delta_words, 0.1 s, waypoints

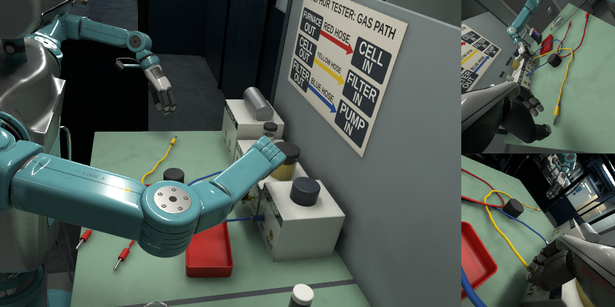R 99 597 798, 13 99 9, -29 -5 96, 7, tips 19 34 124, 23 55 126, 5 56 125. L -163 547 1164, 15 99 8, -70 5 72, 29, tips 15 -25 124, 21 -68 126, 4 -69 125. Base. Camera 656, 6 51 86, 99 -11 0

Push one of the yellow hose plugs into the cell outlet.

R right 10 down 1 away 1 cw 1 tipright 1 close 7t498516494i498488495m499496499 L right 3 down 1 tipaway 0 open 1t500500500i500499500m500500500 B501499500
